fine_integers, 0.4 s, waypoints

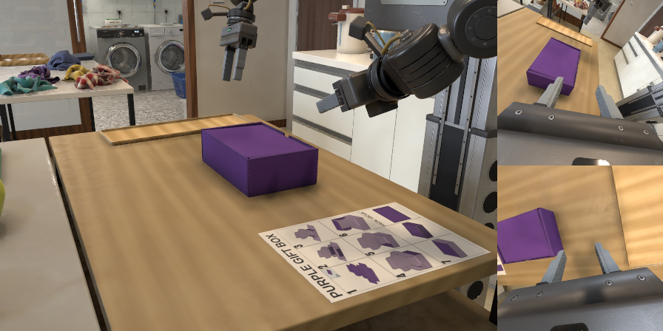R 499 -192 168, 25 18 -95, 5 -98 -17, 55. L 471 235 186, -3 -91 -42, -98 -5 18, 62. Base. Camera 939 903 351, -38 -86 -33, -91 41 0
49854,-19175,16828,-29376,-468,-3862,5472,47129,23518,18601,16098,-13596,8416,6225,0,0,0

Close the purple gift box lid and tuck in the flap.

49917,-19287,16826,-29371,-468,-3853,5472,47272,23449,18530,16068,-13629,8395,6224,7,2,0
